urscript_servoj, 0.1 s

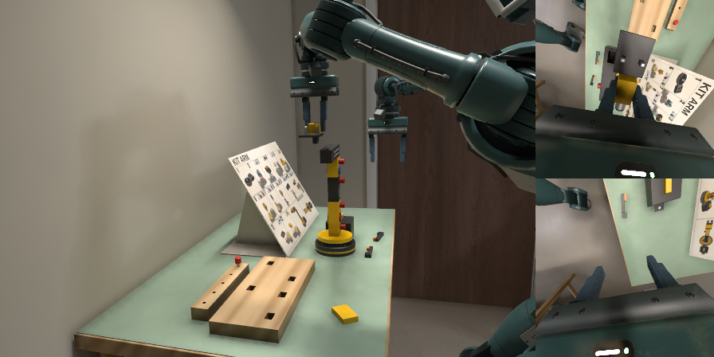R joints 120 56 -119 109 -75 82 -60, 432 -269 981, 0 0 -100, 95 31 0, 74. L joints 117 12 -101 71 116 -94 -15, 503 33 1098, 1 0 -100, 95 30 1, 27. Torso joints 363. Base. Camera 3 922 1164, 58 -79 -18, -81 -58 -5
servoj([2.1025, 0.9810, -2.0716, 1.9046, -1.3162, 1.4344, -1.0475]) # right
rq_move(84) # right
servoj([2.0467, 0.2112, -1.7663, 1.2391, 2.0318, -1.6388, -0.2627]) # left
rq_move(193) # left
set_torso([0.363])
set_base([0.000, 0.000, 0.0000])

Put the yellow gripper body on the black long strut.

servoj([2.0647, 0.2610, -1.7690, 1.3365, 2.0401, -1.6211, -0.2208]) # left
rq_move(254) # left
